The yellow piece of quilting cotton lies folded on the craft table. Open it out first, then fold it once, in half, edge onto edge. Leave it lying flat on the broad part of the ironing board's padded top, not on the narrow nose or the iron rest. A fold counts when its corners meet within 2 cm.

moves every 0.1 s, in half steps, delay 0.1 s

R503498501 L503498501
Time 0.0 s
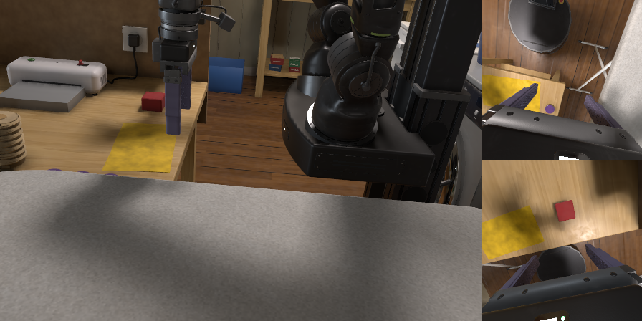C529 R472587551500600500505500600110e542486586 L479582447500600500495500400110e558484442

R498502497500492500500 L497502507500508500500
R491508489500478500500 L490510514500520500500
R486512483500464500500 L483516521500530500500
R484516479500456500497 L480520527500538500497
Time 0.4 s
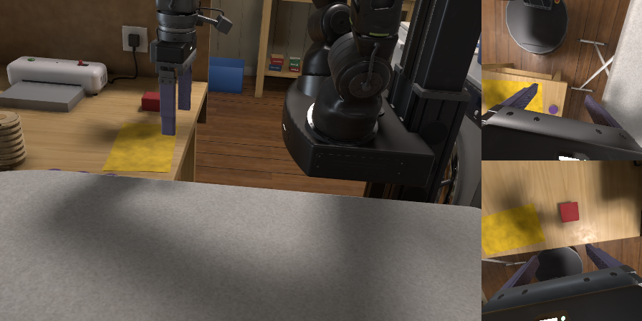C529 R471588550500600500493500600110e540487585 L477584449500600500485500401110e556484442

R482516476498452501500 L479522530500542500500
R482518476498450501495 L477522531501544502500
R482518476501448502500 L475522531501544502500
R481518474501448502500 L475522531498544501497
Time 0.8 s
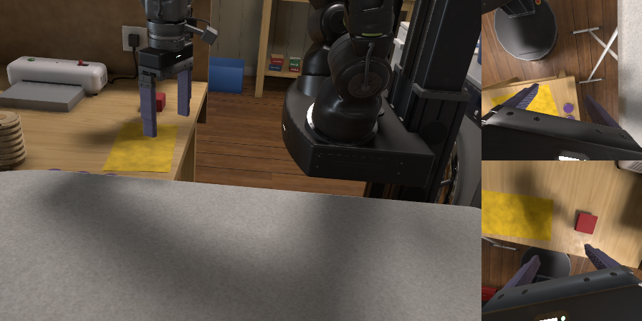C529 R467592545500600500461501592105e534489583 L472589455501600500457501410107e548486442

R481518474498448501500 L476522532498544501500
R480518477500448500500 L476522532501546502500
R481518474500448500500 L476524532501546502500
R481518474498450501496 L475524531500544500500
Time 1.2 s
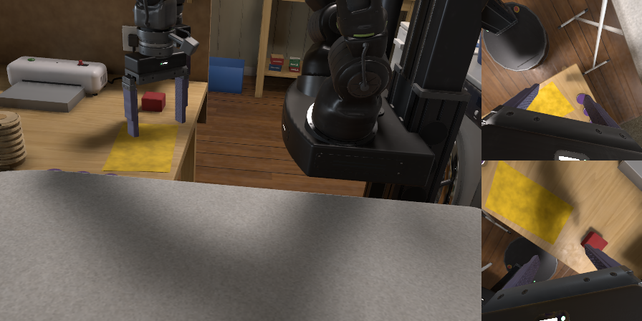C529 R461597538501600500424500565105e527493581 L466595463500600500425500433104e539488444

R481518474498450501500 L475522531500544500500
R481518474500448500495 L477522531501544502496
R480520477501448502500 L477524531501544502500
R481524479499452503500 L475528528500542500500
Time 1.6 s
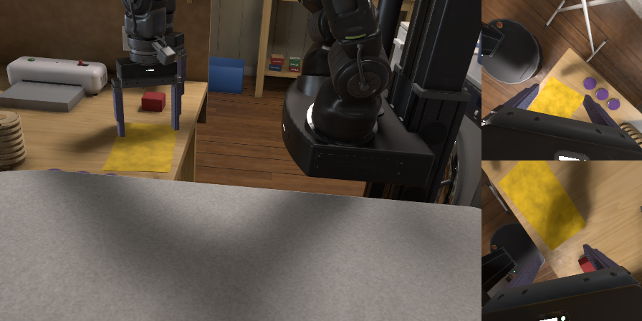C529 R457601532501600500405501530100e520498578 L460600470500600500407500463104e531491445

R482536483498458501500 L478538521500536500500
R483550492500468500500 L481552515501530502500
R486554497500476500500 L485556507499522503500
R489548498498484501500 L489548502499516503500
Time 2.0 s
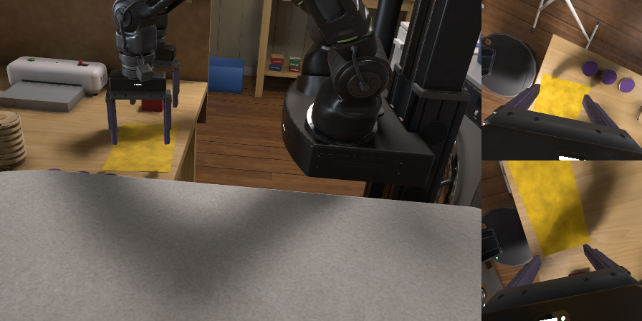C529 R452611529501600500400501501100e513505576 L455611474501600500401501489100e522496446

R496532500499490503500 L493530500501510502500
hold
L503500501
hold
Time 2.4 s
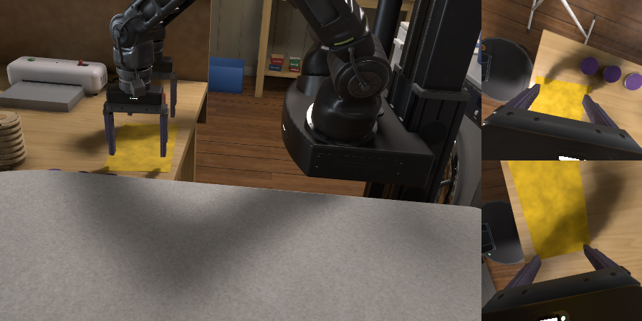C529 R451616529500600500400500494100e510508576 L453616474500600500400500495100e517500446

hold
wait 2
L501496502
hold
hold
